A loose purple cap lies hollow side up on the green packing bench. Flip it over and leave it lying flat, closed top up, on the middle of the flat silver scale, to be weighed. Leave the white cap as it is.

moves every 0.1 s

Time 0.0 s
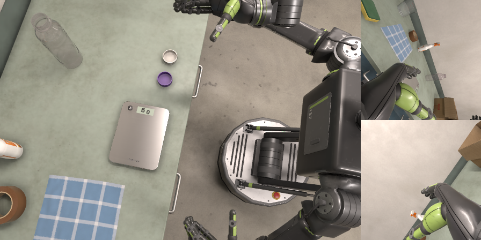C575 R508631342423490437436500577096t515488623i521606624m504606625r487607622l472604602e564699395 L516673233470483594589460521096t515512623i521394624m504394625r487393622l472396602e569746199

R502499501 L501499501
Rm500498500
Ri498500500m500481499r500489501l500498501
Ri496500500m500456485r500458494l502476507
Ri495500500m502445462r502437467l506446496
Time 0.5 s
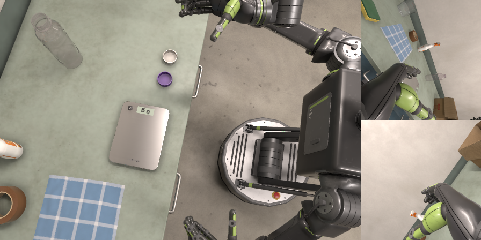C575 R508631342423490437436500577091t515488623i519605624m504583622r487590622l472597606e564699396 L516673233470483594589460521096t515512623i521394624m504394625r487393622l472396602e569746199

Rm502459456r503450448l507439468
Ri498500500m502483469l505462455
Rl501489465
Rm500499494l500500486
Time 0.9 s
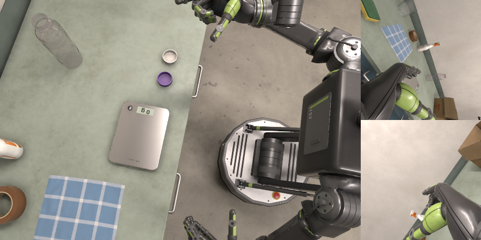C575 R508631342423490437436500577072t515488623i516605624m506544578r490540571l479538566e564699396 L516673233470483594589460521096t515512623i521394624m504394625r487393622l472396602e569746199

Rm500500496r500500495l501500495
Rl501501497 Lm500502500
Rr500501497l500501497 Li498500500m500519499r500511501l500502501
Rl500501499 Li496500500m500544485r500542494l502524507
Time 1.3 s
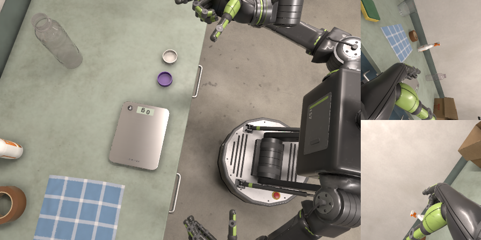C575 R508631342423490437436500577072t515488623i515605624m506544575r490540567l479539560e564699396 L516673233470483594589460521096t515512623i521394624m504400625r487396622l472396603e569746199

Li495500500m501555462r502563467l506554496
Lm502540456r503550448l507561468
Li498500500r502523457l505538455
Lm501504488l501511465
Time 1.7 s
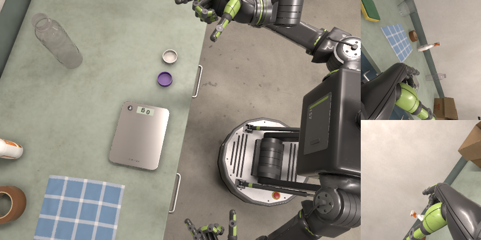C575 R508631342423490437436500577072t515488623i515605624m506544575r490541566l479539560e564699396 L516673233470483594589460521071t515512623i516396624m506456581r490460575l479462577e569746199

Lm501501494l500500486
Rt500501500i500499500 Lm500500495r500500498l501500497
R499505502501500498500t500512501i500489501 Lr500500498l501500498
R495515504504501495500t500509501i500491501 Lr500500498
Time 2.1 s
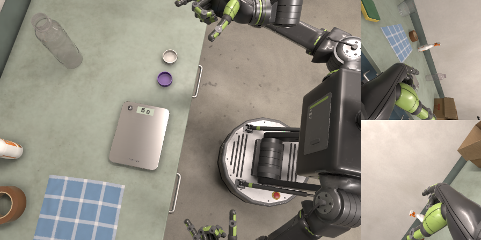C575 R508632342423491437436500577066t515491624i515601625m506544575r490541566l479539560e564699396 L516673233470483594589460521072t515512623i515395624m506456574r490461569l479462562e569746199

R492527507507502490500t500508501i500492501 Lr500500498
R491537508510503485500t500504501i500495501 Ll500500499
R490544508513504481500t500510501i500489501m500500498r500500498l500500498e508496510
R490546507516504478500t500504500i500496500m500500499r500500499l500500499e505492508 Lr500499499l500499499
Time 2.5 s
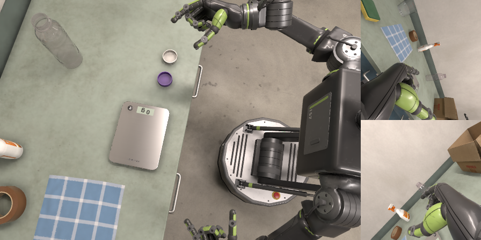C575 R503651345422521442441502580047t515503625i516588626m506544574r490541566l479539559e567700399 L516673233470483594589460521072t515512623i515395624m506456574r490461567l479462561e569746199

R491545506517504476500t500508500i500493500m500500498r500500498l500500498
R491545506517504475500t500496499i500506499m500500501r500500501l500500501 Lr500499499
R491544504518504475500e497480499
R491544503518505475500e498472501
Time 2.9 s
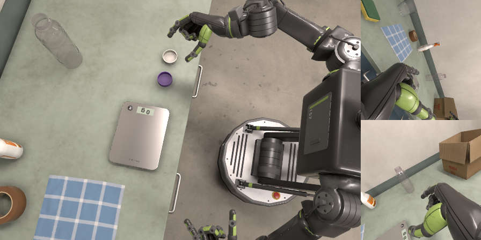C575 R499670347432557454445503584050t515503624i515591625m506544574r490540566l479539559e567695400 L516673233470483594589460521072t515512623i515395624m506456574r490460566l479461560e569746199

R490545504517505475500e498469501
R489548503517504475500e497470496 L502499500e500500499
R488550502516504477500e495472493
R488554501515504479500e492473487
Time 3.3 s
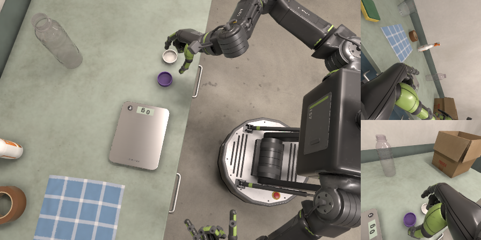C575 R494696350460589479453500588053t515501624i516593625m506544574r490540566l479539560e565682398 L516673233470483594589460521072t515512623i515395624m506456574r490460566l479461560e569746199

R488553501511503484500e492482487
R489549501506502491500e494500492
R492541500e495511495
R494530499e497515498
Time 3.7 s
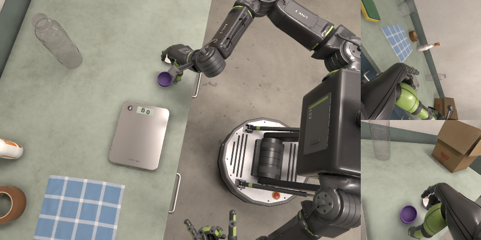C575 R490716350471595487455498589053t515501624i516593625m506544574r490540566l479539560e562680394 L516673233470483594589460521072t515512623i515395624m506456574r490460566l479461560e569746199

R496517500
R499506500
hold
hold
hold
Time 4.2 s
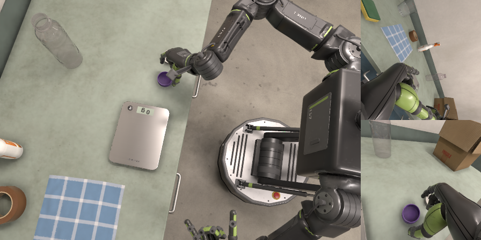C575 R489719350470595487455498589053t515501624i516593625m506544574r490540566l479539560e562683394 L516673233470483594589460521072t515512623i515395624m506456574r490460566l479461560e569746199

hold
hold
R502498502
hold
R502498501
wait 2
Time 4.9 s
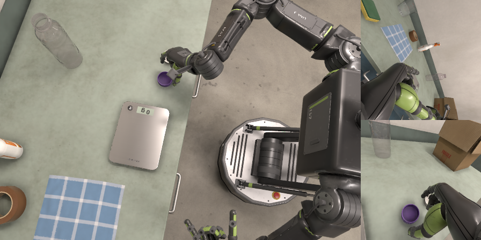C575 R490719350470595487455498589053t515501624i516593625m506544574r490540566l479539560e562683394 L516673233470483594589460521072t515512623i515394624m506456574r490460566l479461560e569746199

R499506501
R497514500
R496520499
R496521499501500500500
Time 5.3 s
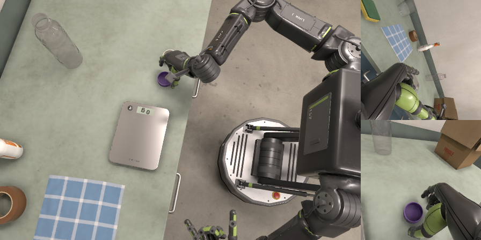C575 R488725350470595487455498589053t515501624i516593625m506544574r490540566l479539560e561686394 L516673233470483594589460521072t515512623i515395624m506456574r490460566l479461560e569746199

R496517499
R498511499500500500500
R500504500
hold
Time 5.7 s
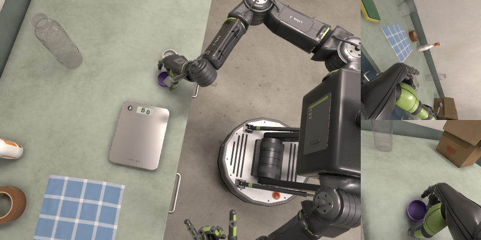C575 R487730350471595488455498589053t515501624i516593625m506544574r490540566l479539560e561689393 L516673233470483594589460521072t515512623i515395624m506456574r490460566l479461560e569746199

R501499501
hold
Rt500507500i500492500 Lt500495501i500505501
Rt500513500i500486500 Lt500488501i500511501
Rt500513500i500486500 Lt500492501i500508501
Rt500512500i500488500 Lt500494500i500506500
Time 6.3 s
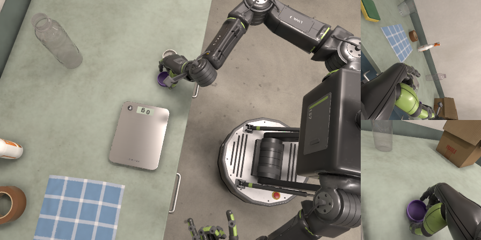C575 R487730350471595488455498589036t515512624i516581625m506544574r490540566l479539560e561689393 L516673233470483594589460521057t515503624i516404625m506456574r490460566l479461560e569746199

Rt500508500i500495500 Lt500497501i500504501
Rt500500501i500498500 Lt500492501i500509501m500500498r500500498l500500498
Rt500504500i500494500m500500498r500500498l500500498 Lt500499500i499500500m501500500r500500499l500500499
Rt501507499i501491499m500500497r500500497l501500497 Lm500500501
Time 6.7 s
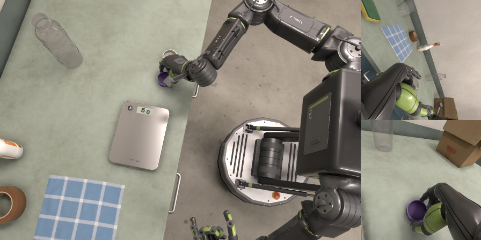C575 R487730349471595488455498589033t515513625i515578625m506544574r490540566l479539559e561689393 L516673233470483594589460521049t515497625i515411626m506456573r490460565l478461559e569746199

R501498501m500500497 Lm500500501r500500501l500500501
R501489500498501499500t501511499i501490499m500500497r500500497l501501497 Li500499500
R502479500494502499500t500511499m500500497r500500497e501488500
R502474499487505498500m500500497l500500498
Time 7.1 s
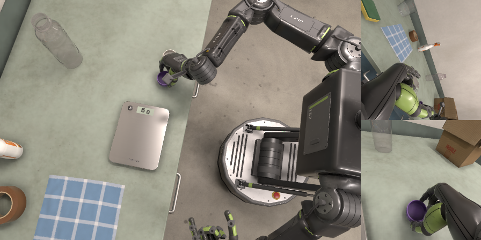C575 R487726349471594484456502590032t515514625i515577625m506544570r490540562l479540555e561687393 L516673233470483594589460521053t515500625i515407626m506456574r490460566l478461560e569746199

R502473499480509497500m500500497r500500497l500500498 L501499503
R502474497475511496500 L496501511500502500500
R502476495473512495500m500500497r500500497l500501498 L489505521500504501500
R502480492472512495500 L481508531500506501500
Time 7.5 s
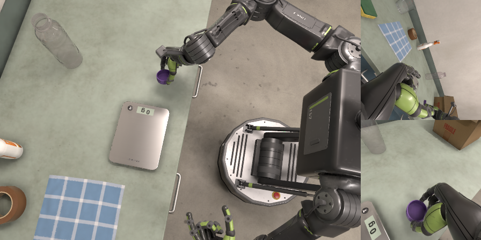C575 R487714346471586457471535589032t515514624i515577625m506544566r491540559l479540553e562686394 L514674237473483595590460518053t515500625i515407626m506456574r490460566l478461560e568747201

R502482490472512495500m500500497r499501498l500501498 L474511538501508501500
R502484489472512495500 L469513543501511502500e487507527
R502485488472512495500 L466515546501513502500
R502487486472512496500m500501499r500501499l500501499e504510505 L465515547501514502500
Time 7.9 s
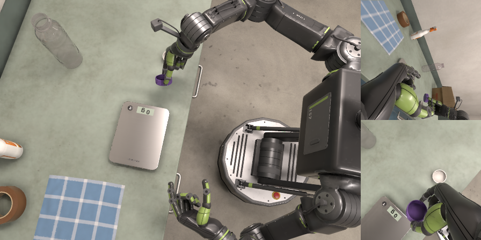C575 R487708341467567434488567574032t515514624i515577625m506544564r490541557l478541552e563689395 L503679253487482597592462505053t515500625i515407626m506456574r490460566l478461560e563749211

R503489484471512496500 L465515547501514502500
R503489483471512496500 L466514548501514502500
R503490482472512495500t501510499r500502499 L468514550501513502500
R503490480472512495500 L471514552501511501500
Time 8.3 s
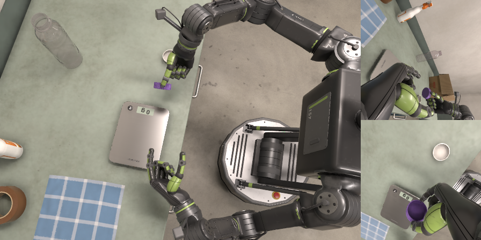C575 R487701332454533418505594535032t515514624i515577625m506545563r490542556l478542551e565697397 L488687276511480597592465483053t515500625i515407626m506456574r490460566l478461560e554748223

R503491478473511496500 L476514552500510501500
R503492481477509497500 L485510545500506501500
R503492482482507498500e501521493 L494507536e495497512
R503490482486505499500e492539470 L499505529500500500500e499499506
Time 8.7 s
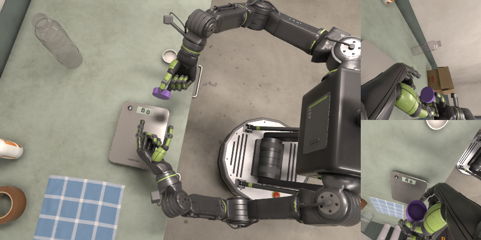C575 R487697324443507418513599500032t515514624i515577625m506545563r490543555l478542551e566706396 L481692296521480596590466473053t515500625i515407626m506456574r490460566l478461560e550746233

R502491486490504499500e485556442 L501503521
R500497493492504498500e488548440 L502502516e500500505
R500499497494504498500e495527460 L503500511
L503499506
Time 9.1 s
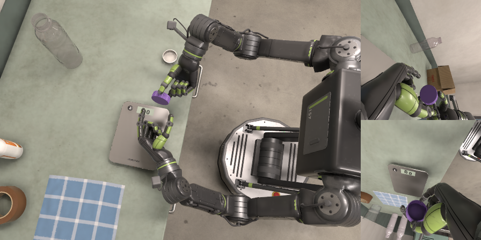C575 R487694319439498421514598486032t515514624i515577625m506545563r490543555l478542551e562724376 L481693304521479596590466473053t515500625i515407626m506456574r490460566l478461560e550746235

hold
R501499500
hold
hold
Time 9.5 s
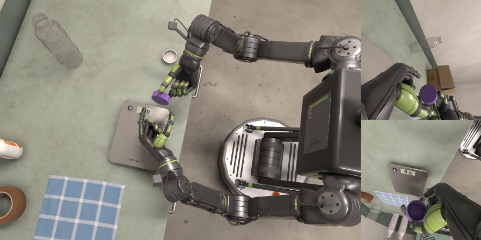C575 R487694319438498421514598486032t515514624i515577625m506545563r490543555l478542551e562724375 L482693304521480596590466473053t515500625i515407626m506456574r490460566l478461560e550746235

L501499500
R501499499 L502498500
R501499498
hold
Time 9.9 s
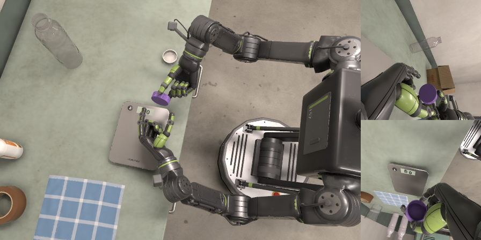C575 R487694319438498421514598486032t515514624i515577625m506545563r490543555l478542551e561724375 L482693304521480596590466473053t515500625i515407626m506456574r490460566l478461560e550746235

hold
hold
L501498506e498499499
L502498513e496497496
L504499517e496497496
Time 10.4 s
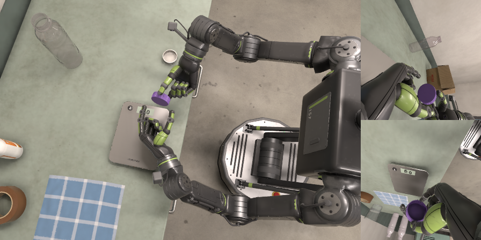C575 R487694319438498421514598486032t515514624i515577625m506545563r490543555l478542551e561725375 L482693307521480596590466473053t515500625i515407626m506456574r490460566l478461560e549745234

L505499519e498498501
L505500516
L505499511
hold
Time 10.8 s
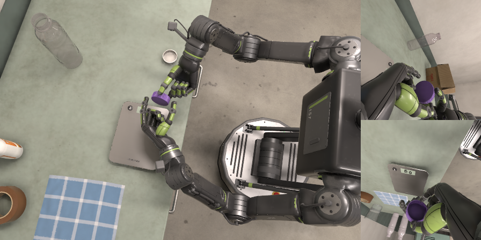C575 R487694319438498421514598486032t515514624i515577625m506545563r490543555l478542551e561725375 L483693314521480596590466473053t515500625i515407626m506456574r490460566l478461560e549745235

L502499501
hold
hold
Lt500495500i500505500
Lt500489500i500511500
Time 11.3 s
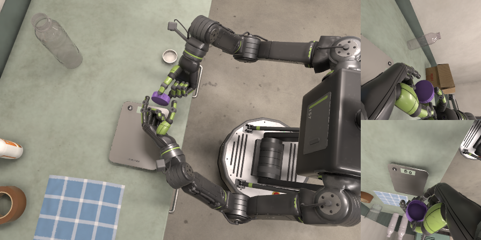C575 R487694319438498421514598486032t515514624i515577625m506545563r490543555l478542551e561725375 L484693314521480596590466473049t515497625i515410626m506456574r490460566l478461560e549745235

Lt500489500i500511500
Lt500489500i500511500
Lt500490500i500510500
Lt500492500i500505500
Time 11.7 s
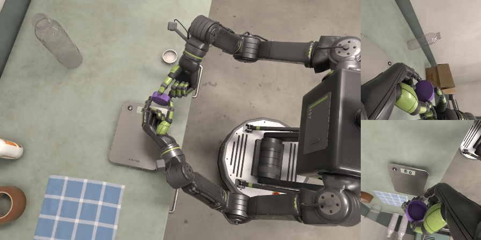C575 R487694319438498421514598486032t515514624i515577625m506545563r490543555l478542551e561725375 L484693314521480596590466473032t515486625i515421626m506456574r490460566l478461560e549745235

Lt500499500
Lt500496499i501508499m500500497r500500497l501500498
Lt500494499i501510499
Lt500490499i501512499m500500497r500500497l501499497
Lt501490499m500500497r500500497
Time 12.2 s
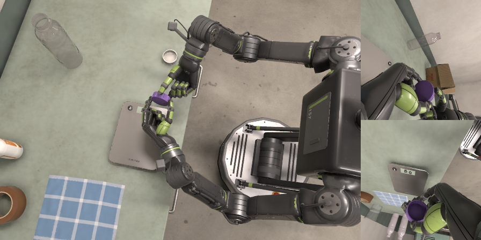C575 R487694319438498421514598486032t515514624i515577625m506545563r490543555l478542551e561725375 L484693314520480596590466473032t515486624i515422626m506456571r490460563l479460557e549745235

Lm500500497r500500497l501500498
Li501511498m500500497r500500497l500500498
Lm500500497r500500497l500500498
hold
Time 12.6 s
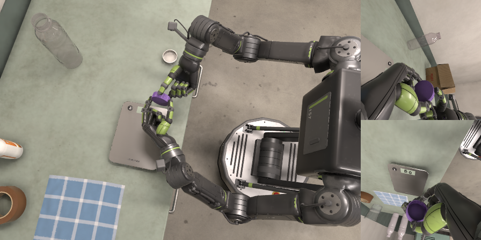C575 R487694319438498421514598486032t515514624i515577625m506545563r490543555l478542551e561725375 L484693314521480596590466473032t515486624i515422625m506456567r490460560l479460555e549745235

Lm500500497r500499497l500499498
hold
Lm500500497l500499498
hold
Lm500499498r500499499l500499498
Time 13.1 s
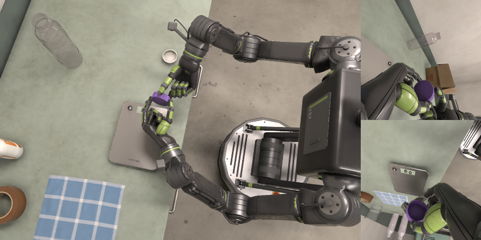C575 R487694319438498421514598486032t515514624i515577625m506545563r490543555l478542551e561725375 L484693314521480596590466473032t515486624i515422625m506456563r490459557l478459552e549745235

hold
Rt500505500i500495500
Rt500501500i500499500 Lr499498499
Rt500498500i500502500
Rt500496500i500504500
Rt500490500i500511500m500499503r500499502l500499501 L502499501
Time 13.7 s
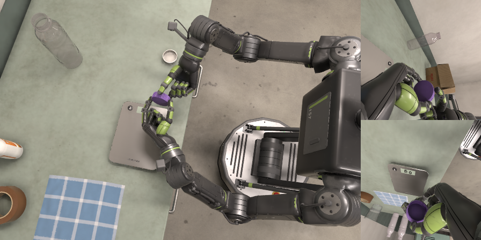C575 R487694319438498421514598486037t515511625i515581626m506545563r490543556l478542551e561725375 L484693314521480596590466473033t515486624i515422625m506455562r490457556l478458550e549745235

Rt500486500i500514500m500499507r500496504l501497503
Rt500491500m500498507r500499505l500499504 L501499500
Ri500504500m500500506r500499503l501498504
R503499505m500500505r500501505l500499506 L499498496499500500500
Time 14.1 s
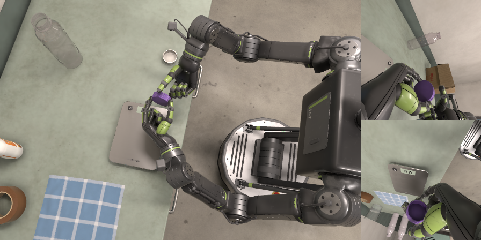C575 R487694319438498421514598486053t515500625i515593626m506543571r490541561l479539555e561725375 L484693314521480596590465473033t515486624i515422625m506455562r490457556l478458550e549745235

R507499513 L497496489497499500500
R513499524 L494495483491497500500
R519498533r500500502 L491495480484494500500
R524496537 L489498479477491500500
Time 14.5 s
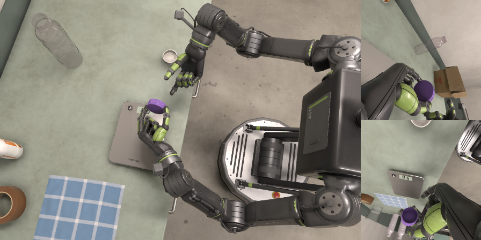C575 R493694330438498421514598486053t515500625i515593626m506543574r490541565l478539559e565726380 L480693307514497599591462485033t515486624i515422625m506455562r490457556l478458550e545740229

R527494537r500499501l501500500 L488501480472489500500
R527492533r500499501 L487503482470488500500
R525492529e511503513 L487506484469488500500
R521494523e507504506 L488509487469488499500
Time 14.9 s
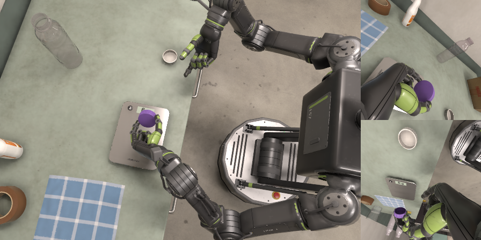C575 R504691344438498421514598486053t515500625i515593626m506543574r490540566l479539559e572728389 L473697299497540592591463519033t516486624i515423625m506455562r490457556l478458550e536726222

R515496517 L489511490469488499500
R509497511 L490513492469488500500
L491515495469488500500
L492518497469488499500
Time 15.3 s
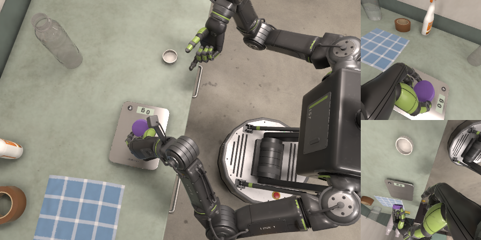C575 R507691348438498421514598486053t515500625i515593626m506543574r490540566l479539559e574728391 L468705295483576562585479549033t516486624i515423625m506455562r490457556l478458550e529713226

L493521498470488499500
L494524498473489500500
L495526499477491500500
L497525500485494500500
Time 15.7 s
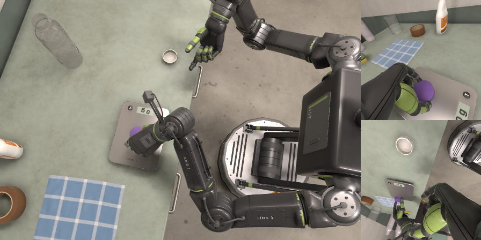C575 R507691348438498421514598486053t515500625i515593626m506543574r490540566l479539559e574728391 L465717293477593527576500565033t516486624i515423625m506455562r490457556l478458550e526707235

L499522500
L500515499499500500500
L501506499
hold
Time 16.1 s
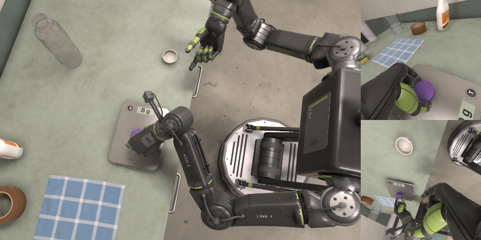C575 R507691348438498421514598486053t515500625i515593626m506543574r490540566l479539559e574728391 L464722293476594524575502566033t516486624i515423625m506455562r490457556l478458550e527710236

hold
hold
L500500499
L499502498
L499503498
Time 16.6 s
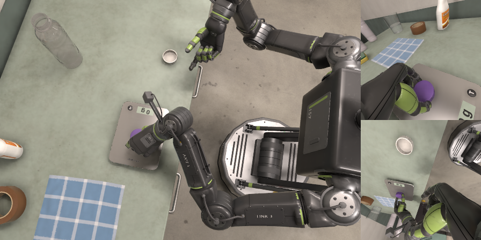C575 R507691348438498421514598486053t515500625i515593626m506543574r490540566l479539559e574728391 L464723293477594525575502566033t516486624i515423625m506455562r490457556l478458550e527710236

L500504498
L500504498
L500504498
L501499499
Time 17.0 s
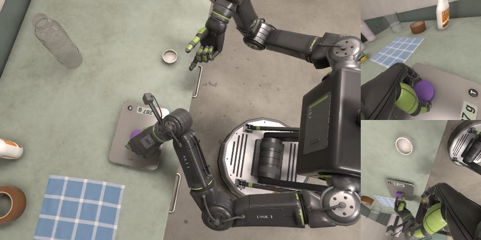C575 R507691348438498421514598486053t515500625i515593626m506543574r490540566l479539559e574728391 L464724293476594525575502566033t516487624i515423625m506455562r490457556l478458550e527711236

hold
Lt498490499i501509499
hold
hold
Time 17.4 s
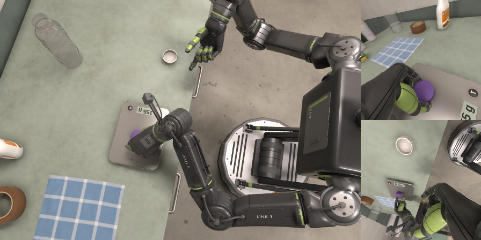C575 R507691348438498421514598486053t515500625i515593626m506543574r490540566l479539559e574728391 L464724293477594525575502566033t515487624i515423625m506455562r490457556l478458550e527711236

hold
Lt500491499i501509499
L500499499t500496500i500504500
Lt500501500i500499500
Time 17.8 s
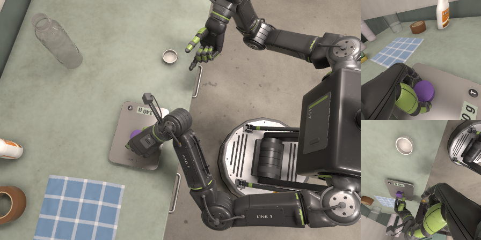C575 R507691348438498421514598486053t515500625i515593626m506543574r490540566l479539559e574728391 L464724293477594525575502566033t515487624i515422625m506455562r490457556l478458550e527711236

Lt500503500i500497500
Lt500504500i500496500
Lt500512500i500487500m500501504r500501502l500501501
Li500487500m500502507r500502506l501502505
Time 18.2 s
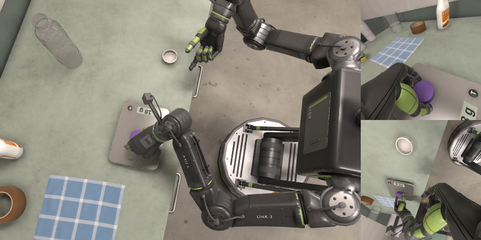C575 R507691348438498421514598486053t515500625i515593626m506543574r490540566l479539559e574728391 L463724293477594525575502566046t515495625i515412626m506456564r490458557l478459551e527711236

Lm500501509r500501504l500502504
Lt500502500r501503504l501502505
Lm500499505r501502504l500500503
Ll500500503
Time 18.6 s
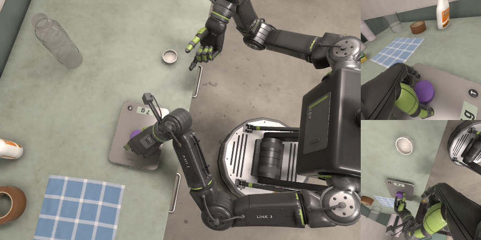C575 R507691348438498421514598486053t515500625i515593626m506543574r490540566l479539559e574728391 L463724293476594525575502566053t515500624i515407625m506456573r491461563l478460557e527711236

L503492497m500500502r500500502l500500502
L506483495r499499502l501501502
L513471491
L520461487
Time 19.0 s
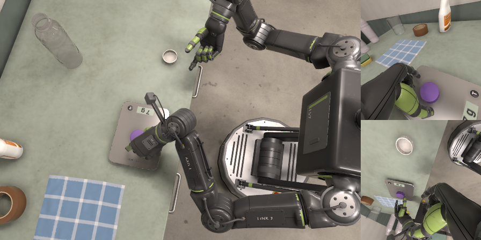C575 R507691348438498421514598486053t515500625i515593626m506543574r490540566l479539559e574728391 L467716290476594525575502566053t515500625i515407625m506457574r490460565l479461559e527709234

L524455484r500500501e495465479
L527456483e496444466
L524463483e500444468
Re500500500 L519472487e503459479
